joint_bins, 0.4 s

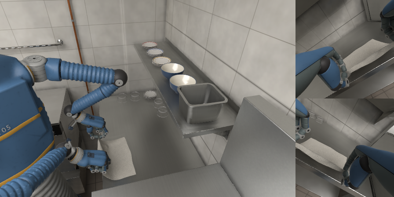R joints 69 -4 62 99 18 61 -91, 403 273 950, 5 5 -100, 71 70 7, 0, tips 29 60 175, 34 83 177, 11 72 101, -18 69 90. L joints 78 42 2 142 -2 100 6, 201 473 949, 3 3 -100, -71 -70 -5, 0, tips 31 -60 176, 37 -85 177, 11 -72 101, -18 -69 90. Torso joints 563. Camera 1019 -175 2003, -42 70 -58, 86 52 0

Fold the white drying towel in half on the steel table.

130 129 128 131 129 130 129 0 128 128 128 128 128 128 128 128 128 128 128 128 129 128 128 131 128 130 128 1 128 128 128 128 128 128 128 128 128 128 128 128 128
